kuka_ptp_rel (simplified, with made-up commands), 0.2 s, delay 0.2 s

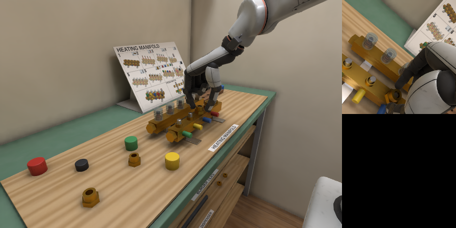R joints 5 -14 125 5 39 -34, 537 7 93, 0 -1 -100, 99 15 0, 17, tips 21 39 177, 22 94 178, 9 62 105, -14 57 94, -30 55 85. Torso joints 325. Base. Camera 209 499 321, 63 -66 -41, -73 -68 -2

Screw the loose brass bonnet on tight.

PTP_REL {A1 2.24, A2 2.57, A3 -2.32, A4 4.59, A5 6.19, A6 -15.99}
GRIP(17.0)
